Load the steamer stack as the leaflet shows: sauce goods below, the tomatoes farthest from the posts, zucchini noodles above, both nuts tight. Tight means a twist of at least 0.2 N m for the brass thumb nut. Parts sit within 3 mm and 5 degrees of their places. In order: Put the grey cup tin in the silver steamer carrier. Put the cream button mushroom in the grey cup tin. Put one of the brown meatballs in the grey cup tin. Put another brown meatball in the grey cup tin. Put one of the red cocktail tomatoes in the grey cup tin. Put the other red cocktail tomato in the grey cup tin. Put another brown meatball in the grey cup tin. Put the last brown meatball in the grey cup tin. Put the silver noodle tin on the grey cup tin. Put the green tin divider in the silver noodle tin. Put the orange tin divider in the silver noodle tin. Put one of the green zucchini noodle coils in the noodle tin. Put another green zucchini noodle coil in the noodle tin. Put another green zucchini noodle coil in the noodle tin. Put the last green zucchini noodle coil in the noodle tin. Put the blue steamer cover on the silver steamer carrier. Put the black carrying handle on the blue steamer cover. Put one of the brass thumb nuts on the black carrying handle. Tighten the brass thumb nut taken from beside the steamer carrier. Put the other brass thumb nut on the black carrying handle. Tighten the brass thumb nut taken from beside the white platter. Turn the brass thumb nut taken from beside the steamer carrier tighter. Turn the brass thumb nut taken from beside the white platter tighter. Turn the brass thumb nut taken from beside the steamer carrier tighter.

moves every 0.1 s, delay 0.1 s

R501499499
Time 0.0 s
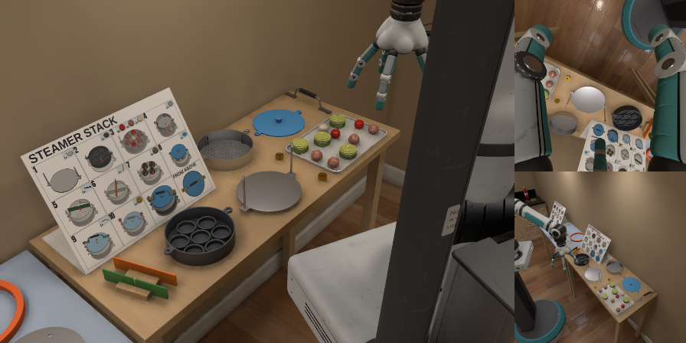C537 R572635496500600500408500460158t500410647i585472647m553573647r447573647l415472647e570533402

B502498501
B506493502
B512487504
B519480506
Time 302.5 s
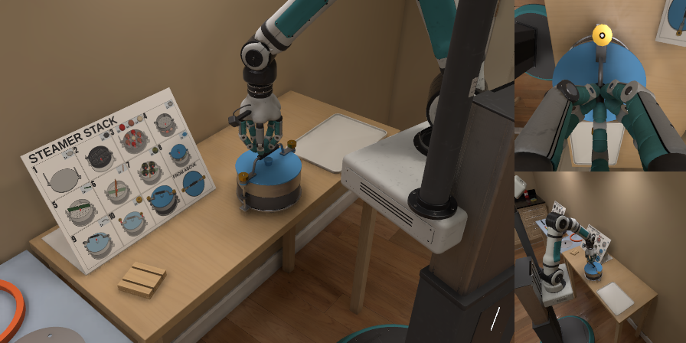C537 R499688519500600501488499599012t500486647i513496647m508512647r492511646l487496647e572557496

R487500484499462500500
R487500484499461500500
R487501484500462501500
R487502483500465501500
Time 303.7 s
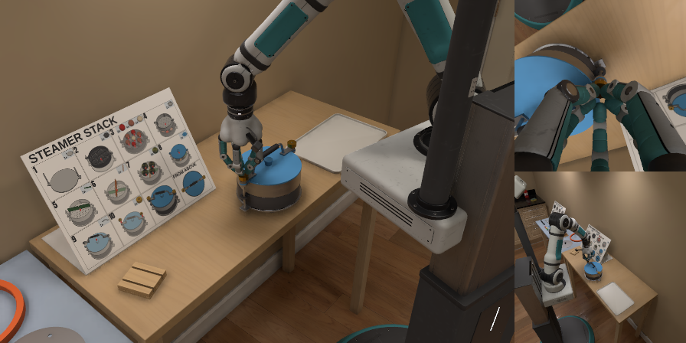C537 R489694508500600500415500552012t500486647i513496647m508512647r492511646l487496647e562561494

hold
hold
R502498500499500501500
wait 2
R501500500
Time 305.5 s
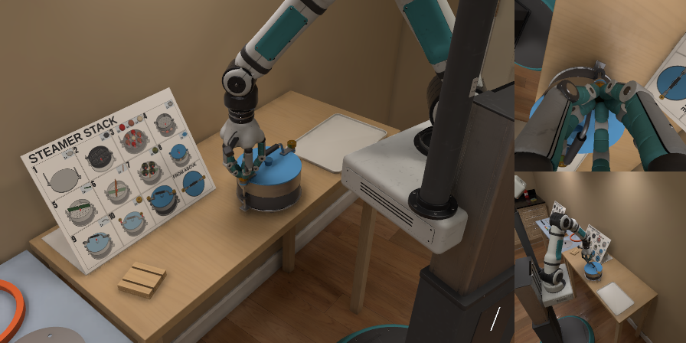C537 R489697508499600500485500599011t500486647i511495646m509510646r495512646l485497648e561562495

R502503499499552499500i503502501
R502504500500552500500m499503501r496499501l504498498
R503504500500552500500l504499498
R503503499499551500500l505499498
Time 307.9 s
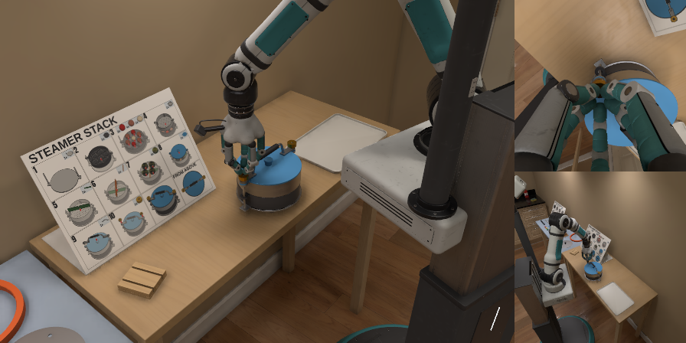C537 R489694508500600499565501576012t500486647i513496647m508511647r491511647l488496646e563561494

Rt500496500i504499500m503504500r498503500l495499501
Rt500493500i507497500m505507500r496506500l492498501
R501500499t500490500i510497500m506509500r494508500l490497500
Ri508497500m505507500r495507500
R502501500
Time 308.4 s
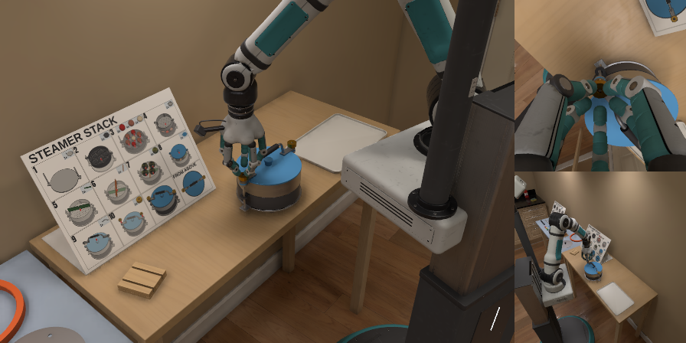C537 R489694508500600499565501576030t500477647i521493647m513518647r487518647l479493647e562561494

R502501500
R501504500
R501507500
R501509500
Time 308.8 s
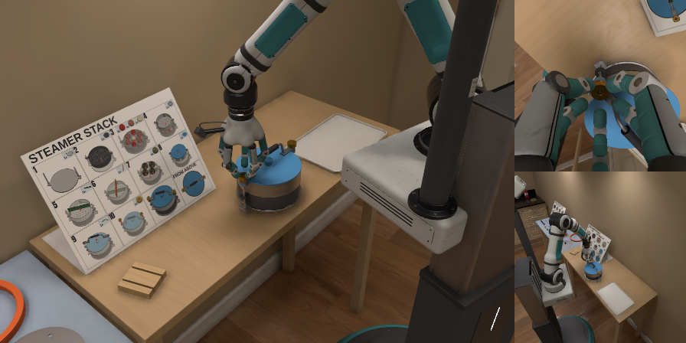C537 R489696508500600499565501576034t500475647i524492647m515520647r485520647l477493647e561562495

R502509500
R502507500
R501504500
R501502500501492501500
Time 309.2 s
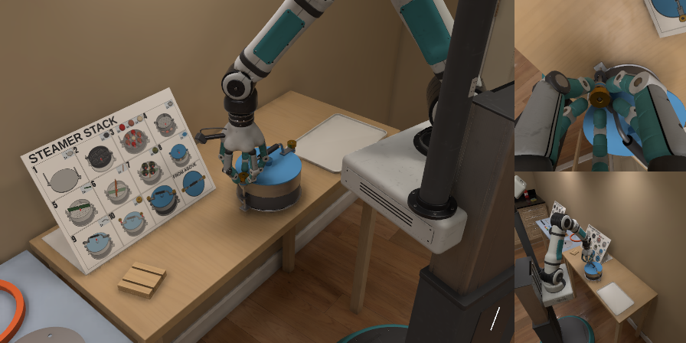C537 R489700508500600499565501576034t500475647i524492647m515520647r485520647l477493647e559563495

R501500499501483501500
R502499499500479500500
R502499500500479500500
R501499500500486500500
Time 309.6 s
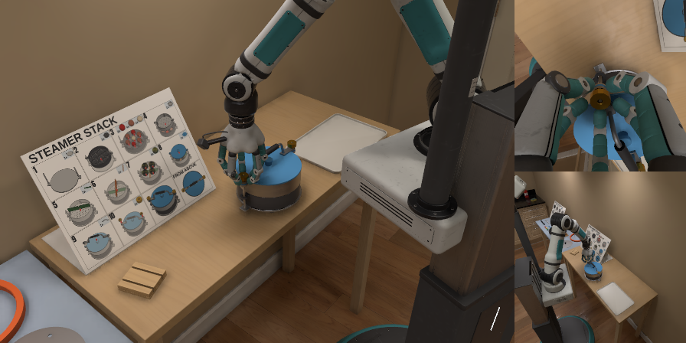C537 R489700508499600500541500591034t500475647i524492647m515520647r485520647l477493647e559563495

R501499500500494500500
hold
hold
Rt500504500i497501500m498498500r503497500l503501500
Rt500506500i495502500m497496500r504496500l505502500
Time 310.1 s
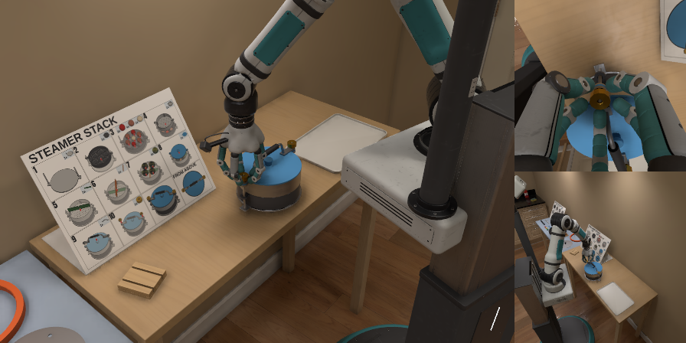C537 R489700508500600500536500593034t500475647i524492647m515520647r485520647l477493647e559563495

Rt500506500m497496500r504495500l505502500
Rt500506500i495502500m497495500r504495500l506502500
Rt500506500i495502500m497495500r504495500l506502500
Rt500501499i499500500m500499500r503497499l501500499
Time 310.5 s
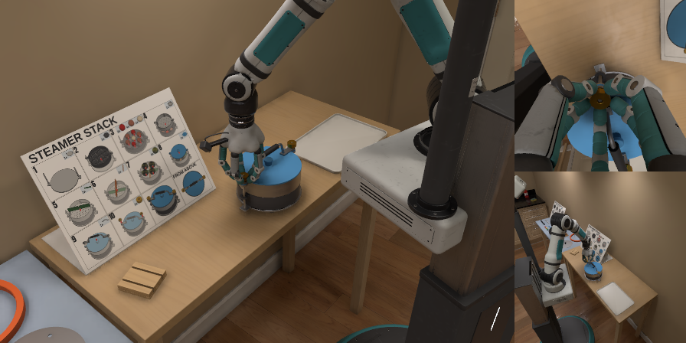C537 R489700508500600500536500593023t500481648i519494647m512516647r488515648l481494648e559563495

Rt500506496i493502496m496494496r505494495l508502495
Rt500512493i486504492m492489492r509488491l515504491
Rt500516491i481506488m488484488r511484488l520506488
Rt500514493i484505491m490487491r510486491l517506490
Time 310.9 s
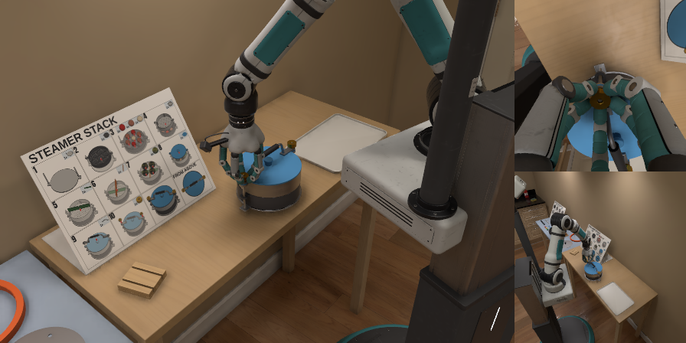C537 R489700508500600500536500593020t500482647i518495646m511515646r490514647l482494647e559563495

Rt500511495i488503494m492491494r508489493l514504493
hold
R501499500500503500500
R501499500500508500500t500511494
R501499500500513500500
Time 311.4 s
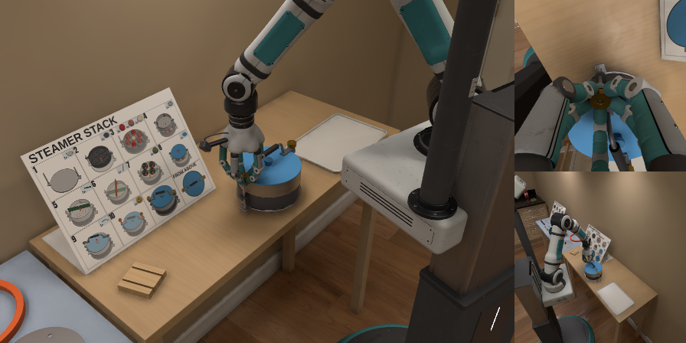C537 R489700508500600500541500591020t500482647i518494646m512515646r490515647l482495647e559563495

R501499500500515500500t500512493i486503492m490489492r508487492l515504491
R501499501500515500500t500513493i484505491m488488491r508485491l517504491
R501499501500515500500t500515492i483506489m486487489r508483489l519504489
R501498501500515500500i483506490m486487490
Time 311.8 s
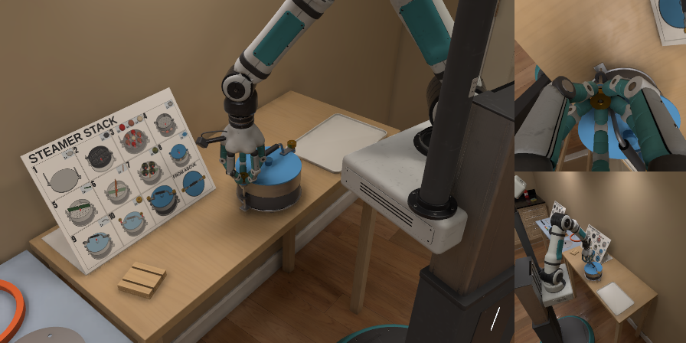C537 R489700508500600500560500580020t500482647i517494646m512514646r491515647l483495647e559563495

R501498501500515500500l519503490
R501498501500515501500
R501498500500515501500
R501498500500516500500
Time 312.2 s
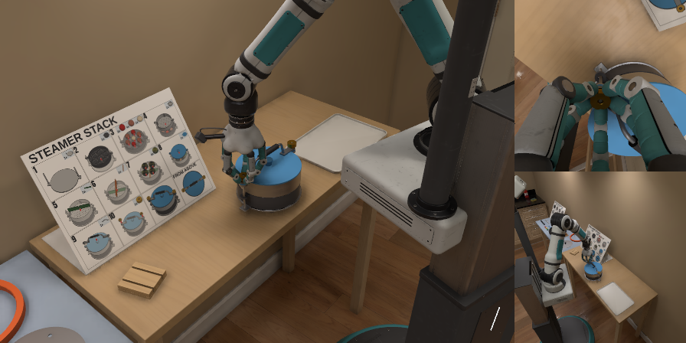C537 R489700508499600499576501564020t500482647i517494646m512514646r491515646l483495647e559563495

R501499501500516500500
R501499501500513500500
Ri484507490m485488490r507483490
R501498501501502500500
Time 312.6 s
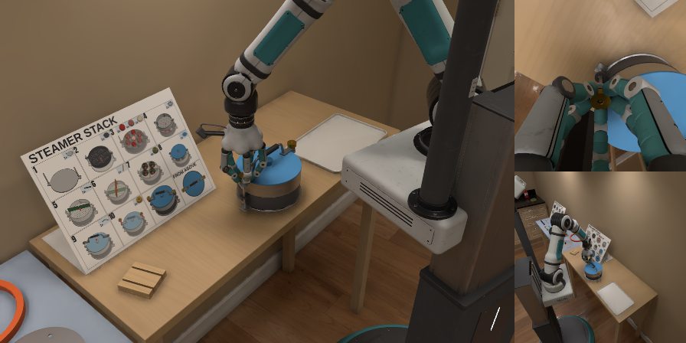C537 R489700508500600499586501550020t500482647i517494646m512514646r490515646l483495647e559563495

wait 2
Rt500509495i490504494m491492494r505489494l512502494
Rt500502499i498501499m498499499r501498499l502500499
Rt500499500i501500500m500501500r500501500l499500500
Rm500501500
Rt500499500i501500500m500501500r499500500
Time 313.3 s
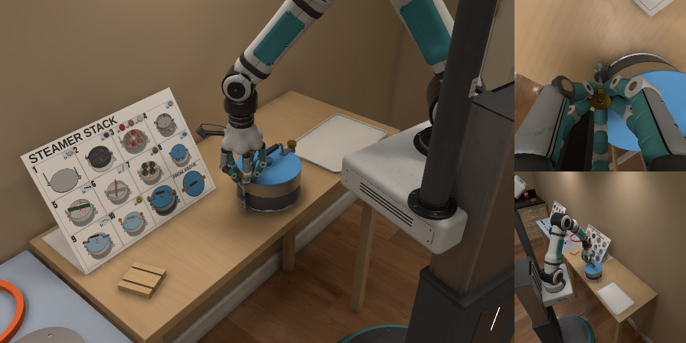C537 R489700508500600500587500550024t500480647i519494647m513516647r489516647l481494647e559563495

Rr499500499l500499499
Rt500497499i504499500m502503500r498503499l497498499
Rt500495499m503504500r497504499l496498499
Rm502503500r497503500
Rt500498500l499500500
